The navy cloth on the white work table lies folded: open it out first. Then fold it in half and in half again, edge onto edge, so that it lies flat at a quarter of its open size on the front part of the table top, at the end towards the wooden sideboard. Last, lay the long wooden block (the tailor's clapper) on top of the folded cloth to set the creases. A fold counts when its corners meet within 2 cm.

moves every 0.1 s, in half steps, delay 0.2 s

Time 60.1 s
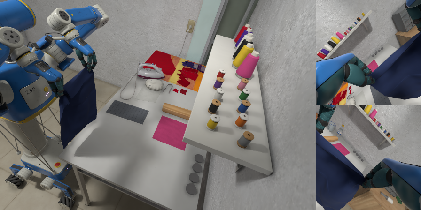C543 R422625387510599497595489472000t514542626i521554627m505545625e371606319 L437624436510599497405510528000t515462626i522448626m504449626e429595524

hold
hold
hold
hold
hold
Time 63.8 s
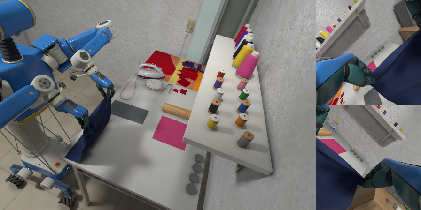C543 R447660376520598495594479471000t514542626i521554627m505545625e374626312 L462662427519598495406520528000t515462626i522448626m504449626e442611520

R565570478497500493500 L569566479499500492500e525544479
R565568478499500494500 L570564483497500493500e521542480
R565566478499500494500 L570564485497500494500e519544482
R569564475499500492500 L568566485497500494500e518546478
R572564472499500492500 L568568485499500492500e518548476
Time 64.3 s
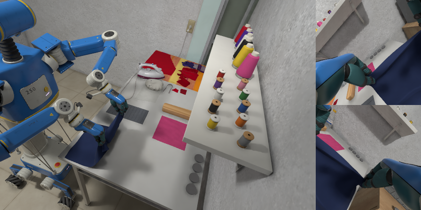C543 R465679369524597493593475472000t514542626i521554627m505545625e379637312 L481681420524597493407525527000t515462626i522448626m504449626e449623514

R571562475499500494500 L570570485499500492500e517552472
R569564479499500494500 L572570482499500494500e516552466
R571568478499500492500 L572570482497500494500e514550465
R573570476499502492500 L570568485497500493500
R567568479499502494500 L568564485497500493500
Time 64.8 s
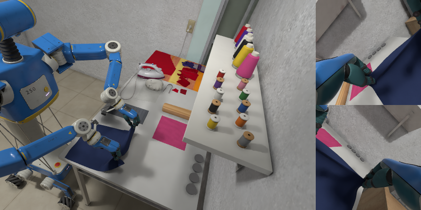C543 R484698363529595492591470473000t514541626i521554626m505545625e386649316 L500700415528596492408529528000t515462626i522449626m504449626e453635507

R560560483497500493500 L567558487499498492500
R548550483495500485500 L553550490497498486500
R534540486494500481500e510540519 L537540493494500481500
R522528490499500492500 L524532496496500491500
R515520493503502507500 L514526499501500508500
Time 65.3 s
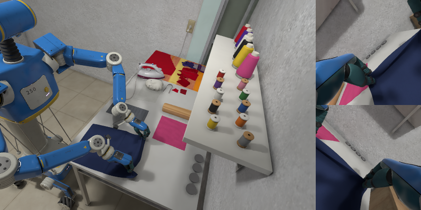C543 R500715358537592489588462473000t514541626i521554626m505545625e392662322 L516717410536593490411537527000t515462626i522449626m504449626e455649498

R511518496506502521500 L511520502508498523500
R507516497508500531500 L507514503510498531500e504478469
R505510495511500537500 L507510503511500535500
R503506495511500539500 L504508501511500537500
R506506497511500539500 L504508501511498539500
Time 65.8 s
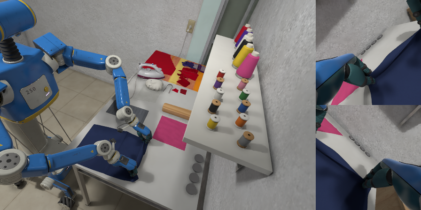C543 R504722357523597494593477472000t514542626i521554626m505545624e397662326 L519724409521597494407522528000t515463626i522449626m504449626e456651492

R506508499509500537500 L504510501511500537500
R506506499506500523500 L502510502506500523500
R502502500 L501508504
hold
hold
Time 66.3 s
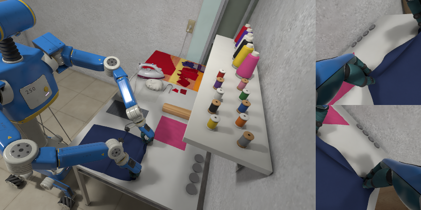C543 R504724357496600502596505471000t514541626i521553626m505544624e405658334 L519725409495600501404495528000t516463626i522449626m504449626e456649484

hold
R492484501495502485500 L491488506497500486500
R484468503490502469500 L483470509493500471500
R481458506489500463500 L479456510489500463500
R479456506489500463500 L479452510489500463500
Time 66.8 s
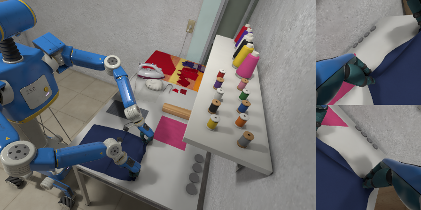C543 R503722357503600499596497470000t514542626i521553626m505544624e404657332 L518724409502600500404502529000t516463626i522449626m504450626e456648485

R478462504489500463500 L481458510489500463500e498492535
R480470504489500465500e471514477 L483470509489500465500
R481492506493500473500e479518486 L483490509493500475500
R481512506495500485500 L483510509497498484500
R480524504496500491500 L483524509498498488500
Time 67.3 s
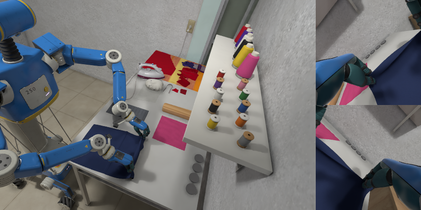C543 R499713358535593489589464473000t514541626i521553626m505544624e394658323 L514714410534594490410535527000t516463626i522449626m504450626e456645497

R482528501499500492500 L485528507497500493500
R484528501500500502500 L487528508500500502500
R488524502505500515500 L489524508505500513500
R492520501507502527500 L493520507509500527500
R494516499508502533500 L497516507511500535500
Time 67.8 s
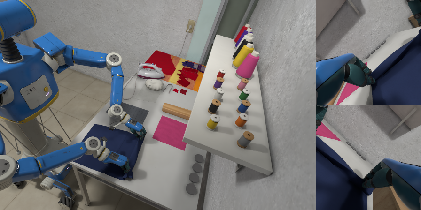C543 R495719359540591488587458474000t514541626i521553626m505544624e390664321 L511720412539591488412541526000t516463626i522449626m504450626e455651499

R497512496511500537500e527470515 L499512504511500537500
R500510498511500539500e530468519 L501510504511500539500
R500508498511500539500 L501512504511500539500
R500510498509500537500 L503512504511500537500
R502508498506500523500 L503510504508500523500e503494473
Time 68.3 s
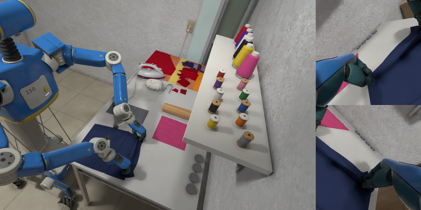C543 R493724360509600498595491471000t514541626i521553626m505544624e396658324 L509725412508600498405508529000t516463626i522449626m504450626e456646495

L501510504504500509500
R498502498501500504500
hold
hold
R504498497495500487500 L499502506498498488500
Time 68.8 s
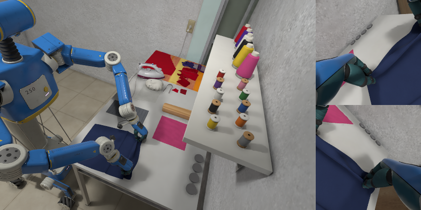C543 R493725360496600502595505471000t515541626i521553626m505544624e400656327 L509725412495600502404495529000t517463626i522449626m504450626e456644490

R508492499491500475500 L503496506495498474500
R512490498491500475500 L509494504493498475500
R520490496494500479500 L516494501494500481500
R525494493497498486500 L526498497497500486500
R531500490 L531502494
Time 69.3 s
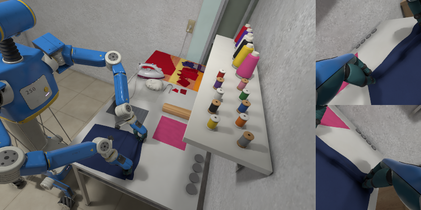C543 R496724360511599497595489471000t515541626i521553626m505544624e398657326 L510724412510599497404510528000t517463626i522449626m504451625e456645493

R533502490501500506500 L531504494501500506500
R531504492503502516500 L532506496505500515500
R529508491506502523500 L532510496507500525500
R524510489507500527500e539492546 L528514497507500527500
R515506493506500519500e527492534 L516512499505500517500e499510464
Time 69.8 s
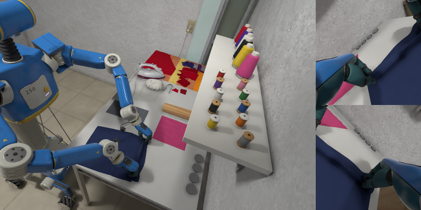C543 R503725357507600498595493471000t515541626i521553626m505544624e402658330 L518725410506600499404506528000t517463626i522448626m504451625e456647489

hold
hold
hold
R483480507499498496500 L483484507499500496500
R464456515498498490500 L465454511499500492500
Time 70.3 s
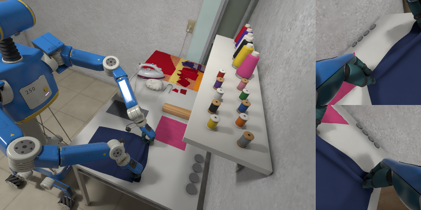C543 R506725357497600501596504471000t515541626i521553626m505544624e407657336 L520725409496600502404496528000t517463626i522448626m504451625e456647482

R452440517498500488500 L453430511496500489500
R446436516498500488500 L447418512498500488500e496442543
R444442517508498490500 L445416508504500491500e494442523
R448452514521498492500 L448418504513500493500e493442503
R449460510527498493500 L453414499517498495500e490440492
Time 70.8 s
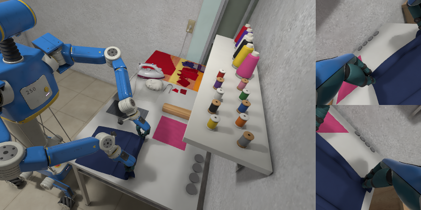C543 R496713360506600500596495472000t515541626i521553626m505544624e399651326 L511711412504600500404504528000t517463626i522448626m504451625e456637492

R449460510529498493500 L453406497519498494500e487436486
R450460514529498491500 L449406497519500494500e485438485
R454460517529498491500 L445408500519500494500e483442483
R457464520529498493500 L449410501521498494500e481444477
R459468522529498493500 L453412499523498494500e480448471
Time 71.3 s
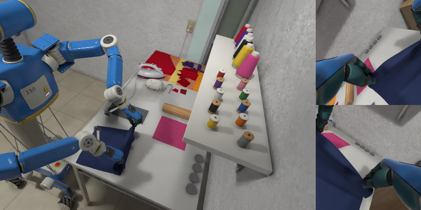C543 R483703364514596524596493472000t515541626i521553626m505544624e384648315 L498688412511598516404506528000t517463626i522448626m504451625e452620492

R462470523533498490500 L456412492524498496500e477448462
R462472527535498489500 L457414488526498495500e475450454
R463474529535496491500 L456414482525498493500e474454448
R465476529535496491500 L453414476525498493500e469456443
R465478529535498489500 L451414479525498493500e465456443
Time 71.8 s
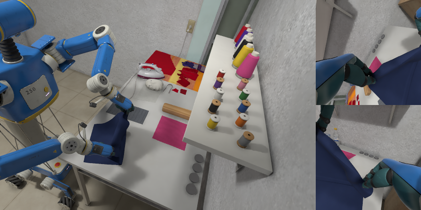C543 R474695371521585548595493471000t514541626i521553626m505544624e371648308 L487667412516593534404506528000t517463626i522448626m504451625e446605484

R467480529531498492500 L452418485523498494500
R479486518519498494500 L470448493513500495500
R492494510 L490480502506500499500
hold
hold
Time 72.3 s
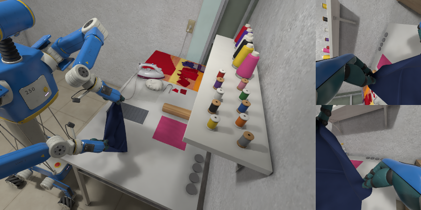C543 R466689378526566570596493471000t514541626i521553626m505544624e362650306 L476646407521583552404506528000t517463626i522448626m504451625e438595473

hold
hold
R498498502
R500498502
hold
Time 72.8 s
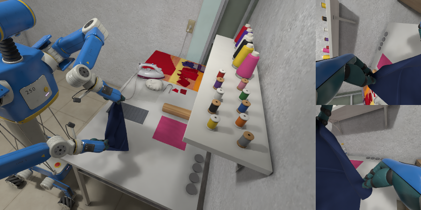C543 R466690378526567570596493472000t514541626i521553626m505544624e361651306 L476647407520583553404506528000t517463626i522448626m504451625e438595472

R500498502
hold
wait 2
Rt501512496i500493497m499507501
Rt500485501i501517502m499529505
Rt500463500i500539501m499546503
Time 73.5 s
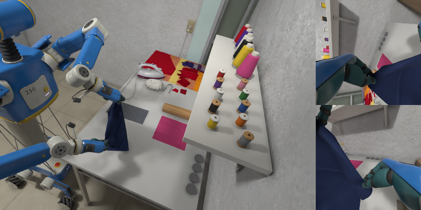C543 R466690378526567570596493472000t514541626i521553626m505544624e362651306 L476647407520583553404506528000t517463626i522448626m504451625e438595472

Rt501458499i499539500m499542502
Rt501468497i498533495m501523498
Ri499523491m501512497
Rt500495499i499517490
Ri500512493m500504499
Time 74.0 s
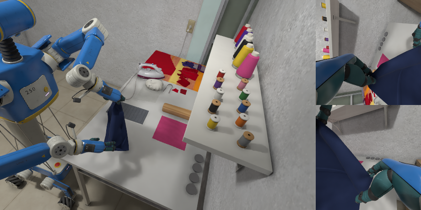C543 R466690378526567570596493472074t515502625i520591628m504590626e362651306 L476647407520583553404506528000t517463626i522448626m504451625e438595472

Ri501498502
Rt500501500i501491506
hold
hold
Ri500497501
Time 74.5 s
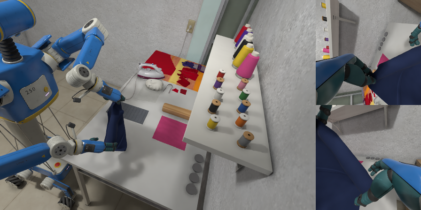C543 R466690378526567570596493472082t515499625i521599624m504594625e362651306 L476647407520583553404506528000t517463626i522448626m504451625e438595472

hold
Ri500499500
R499496504
hold
hold
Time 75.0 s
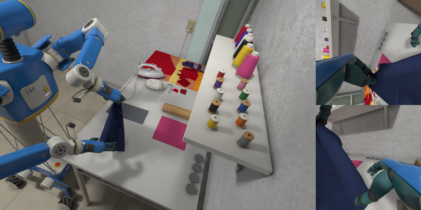C543 R466690378526567570596493472079t515500625i521594626m504594625e362651306 L476647407520583553404506528000t517463626i522448626m504451625e438595472

hold
hold
hold
hold
hold
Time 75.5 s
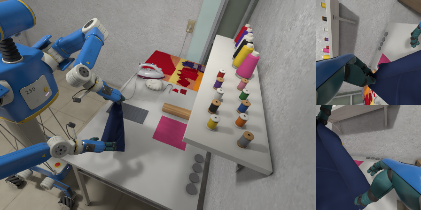C543 R466690378526567570596493472079t515500625i521594626m504594625e362651306 L476647407520583553404506528000t517463626i522448626m504451625e438595472

hold
hold
hold
hold
R490484478504500499500 L495486505498500498500
R481470453508500499500 L493474507496502499500
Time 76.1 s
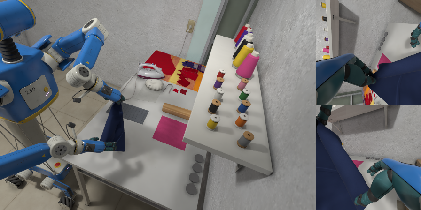C543 R466690378526567570596493472079t515500625i521594626m504594625e362651306 L476647407520583553404506528000t517463626i522448626m504451625e438595472

R476466448509500496500 L491462508494502501500
R478470457509498496500 L492454510492500501500
R482478471510498498500 L492442512492500501500
R486484482510500498500 L492430512490500502500e484476521
R489488494511500496500 L488420510489502504500e479474520
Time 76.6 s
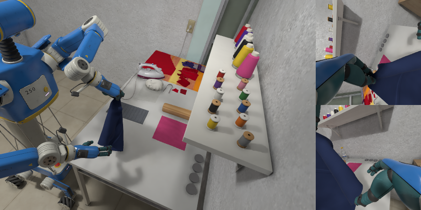C543 R462684368527561574596493472079t515500625i521594626m504594625e353641304 L475640408520585549404507528000t517463626i522448626m504451625e437592476

R490490500511500496500e489506498 L486412511488502502500e479476518
R491490504512500498500e489512498 L484412511488500502500e480478514
R491490504510498498500e489520498 L486414513491500504500e482478512
R489492504509498496500 L490416514491500504500e483482509
R490490502509500496500 L495424515490500502500e483484509
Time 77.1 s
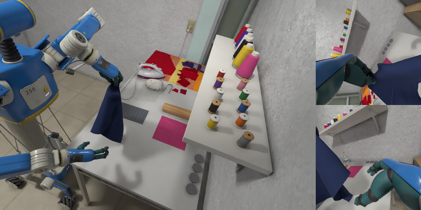C543 R459681365528553580595493471079t515500625i521594626m504594625e348641304 L472619410519590540404507528000t517463626i522448626m504451625e432586482

R493492503508500499500 L496452511494500501500
hold
R500498502 L498498502
hold
hold
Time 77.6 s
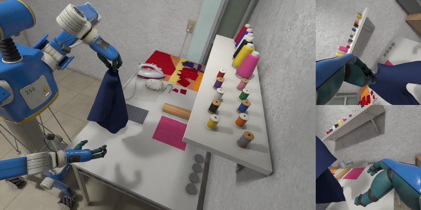C543 R457679365529546584596493471079t515500625i521594626m504594625e345645303 L471605412517592534404507528000t517463626i522448626m504451625e428582483

hold
hold
L499498504
hold
hold
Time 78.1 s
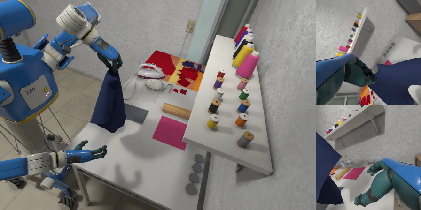C543 R458679365529546584596493471079t515500625i521594626m504594625e345646303 L471605412517592535404507528000t517463626i522448626m504451625e428582483

hold
hold
hold
hold
hold
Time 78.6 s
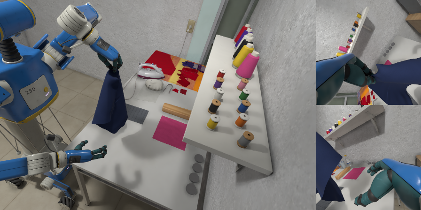C543 R458679365529546584596493471079t515500625i521594626m504594625e345646303 L471605412517592535404507528000t517463626i522448626m504451625e429582483

hold
hold
hold
hold
hold
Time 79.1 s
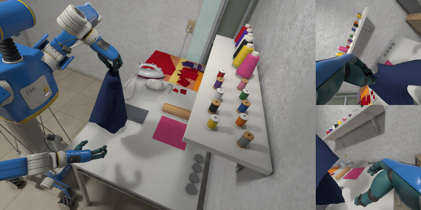C543 R458679365529546584596493471079t515500625i521594626m504594625e345646303 L471605412517592535404507528000t517463626i522448626m504451625e429582484

hold
hold
hold
hold
hold
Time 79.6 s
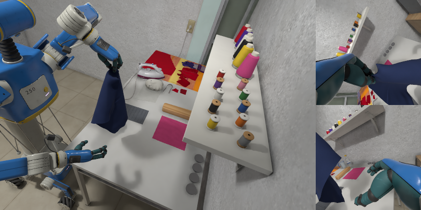C543 R458679365529546584596493471079t515500625i521594626m504594625e345646303 L471605412517592535404507528000t517463626i522448626m504451625e429582483

hold
hold
hold
hold
hold
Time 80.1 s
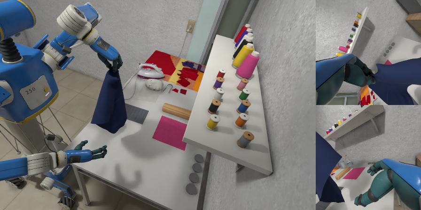C543 R458679365529546584596493471079t515500625i521594626m504594625e345646303 L471605412517592535404507528000t517463626i522448626m504451625e429582483

hold
hold
hold
hold
R494490503500500502500 L504496497498514500500
R492486501503500504500 L508496488498528500500
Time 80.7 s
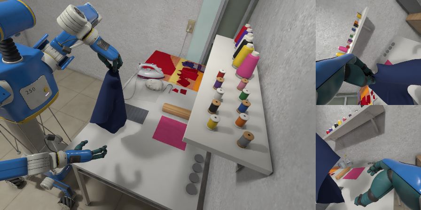C543 R458679365529546584596493471079t515500625i521594626m504594625e345646303 L471605412517592535404507528000t517463626i522448626m504451625e429582483

R492484501503500506500 L512498486500532500500
R492486500503500506500 L512498486500534498500
R491484498503500506500 L514496485498534498500
R491484498503500506500 L512496488498534500500
R492480500503500506500 L512496490500532500500
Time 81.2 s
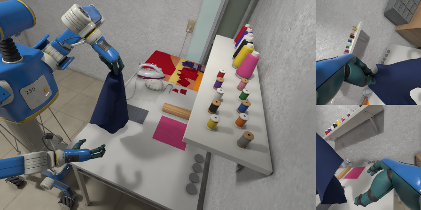C543 R456677364527545585596498471079t515500625i521594626m504594625e343644303 L474605408525592529415507552000t517463626i522448626m504451625e431585486

R490482500503500506500 L514498489500532500500
R492480500503500504500 L514498487500534500500e512514510
R491482498503500504500 L512498488498534500500
R491482498503500506500 L512498490498532500500
R492482500503500506500 L513498492500532500500
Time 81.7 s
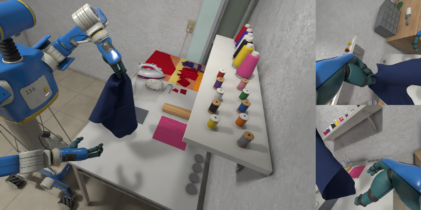C543 R454672363525544586596503471079t515500625i521594626m504594625e341641303 L479605403533592520435507576000t517463626i522449626m504451625e435589490

R492482500503500506500 L515498491500532498500
R492484500505500505500 L512500490498534498500
R490484500505500505500 L512498490498534500500
R490482500503500506500 L514496489500532500500
R492482500503500506500 L514498489500532500500
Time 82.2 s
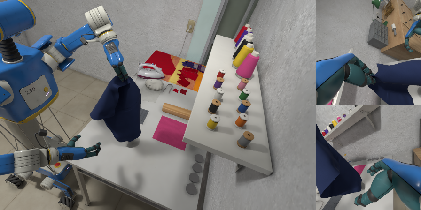C543 R452669363523542588595509471079t515500625i521594626m504594625e339639304 L482605399537592510458507591000t516463626i522449626m504451625e439594492

R491482498503500506500 L514498487500534500500
R489484498503500506500 L514500487500534500500
R489482498503500506500 L514500489498532500500e510516480
R489482498503500506500 L514500489498532500500
R492482500503500506500 L514496487500534498500
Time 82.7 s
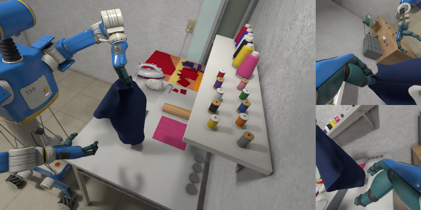C543 R450664362521540589595516471079t515500625i521594626m504594625e337636304 L487605394538592497491507599000t516463626i522449626m504451625e443600488

R492484500503500506500 L514498487500534498500
R491482498503500504500 L514502489500532500500
R491482498503500504500 L514500489500532500500
R491480498503500506500 L514496487500532500500
R489480498505500505500 L514496487500532498500
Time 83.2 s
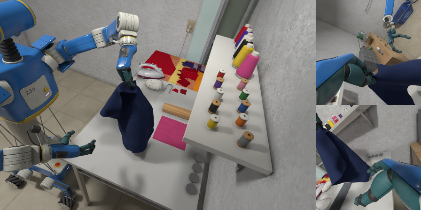C543 R448660361519538590594521472079t515500625i521594626m504594625e335634305 L491606390535592485522507597000t516463626i522449626m504451625e445604480

R489484498503500506500 L512498490500530498500
R492490500 L505498495500520500500
hold
hold
R499496506
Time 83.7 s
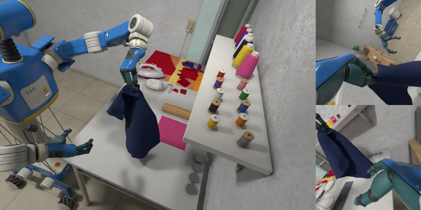C543 R446657359518537591593525472079t515500625i521594626m504594625e333631305 L494606386530592477545508589000t516463626i522449626m504451625e441604462

hold
hold
hold
hold
R498496502
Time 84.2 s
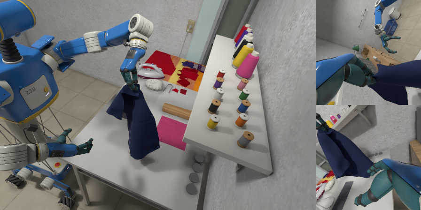C543 R446657360517537591593525472079t515500625i521594626m504594625e333631305 L495606386530592477545508589000t516463626i522449626m504451625e440604462

hold
hold
hold
hold
hold
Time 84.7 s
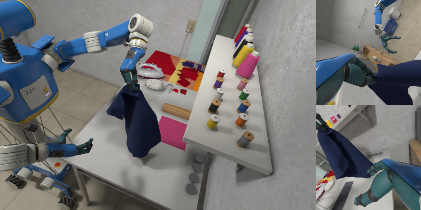C543 R446657360517537591593525472079t515500625i521594626m504594625e333631305 L495606386530592477545508589000t516463626i522449626m504451625e440604462

hold
hold
hold
hold
hold
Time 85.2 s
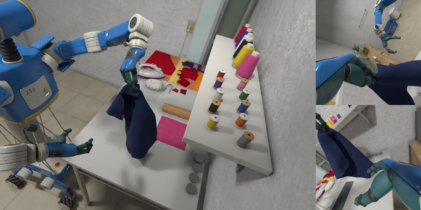C543 R446657360517537591593525472079t515500625i521594626m504594625e333631305 L495606386530592477545508589000t516463626i522449626m504451625e440604462

hold
hold
hold
hold
hold
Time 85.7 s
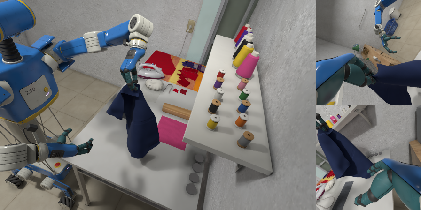C543 R446657360517537591593525472079t515500625i521594626m504594625e333631305 L495606386530592477545508589000t516463626i522449626m504451625e440604462

hold
hold
hold
hold
hold
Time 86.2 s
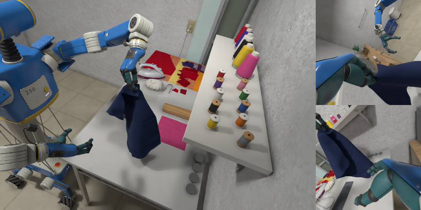C543 R446657360517537591593525472079t515500625i521594626m504594625e333631305 L495606386530592477545508589000t516463626i522449626m504451625e440604462

hold
hold
hold
hold
hold
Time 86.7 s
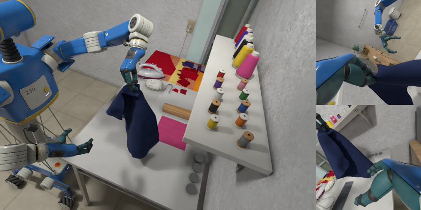C543 R446657360517537591593525472079t515500625i521594626m504594625e333631305 L495606386530592477545508589000t516463626i522449626m504451625e440604462

hold
hold
hold
hold
hold
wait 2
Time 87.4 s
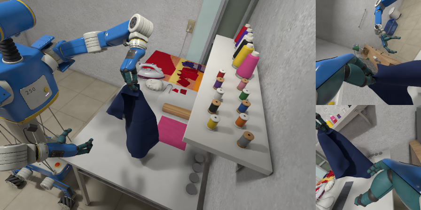C543 R446657360517537591593525472079t515500625i521594626m504594625e333631305 L495606386530592477545508589000t516463626i522449626m504451625e440604462

hold
hold
R523490502498486498500t500504500i500496500m500495501
R547482503495472497500e585554488
R560480503495466497500i500496500m500495500e607558494
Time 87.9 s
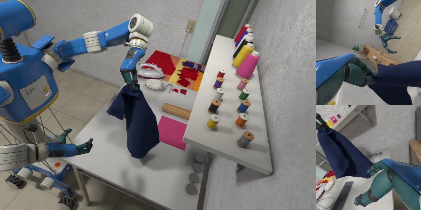C543 R446657360517537591593525472079t515500625i521594626m504594625e333631305 L495606386530592477545508589000t516463626i522449626m504451625e440604462

R562480503493466497500t500504500i500496500m500495500e609548504
R560478507493466497500t500504500i500496500m500496500e615538515
R559478513493466495500i500496500e617526527
R559480520493466495500t500500499i500500499m500499500
R557482524493466495500t500505500i500497500m500498500
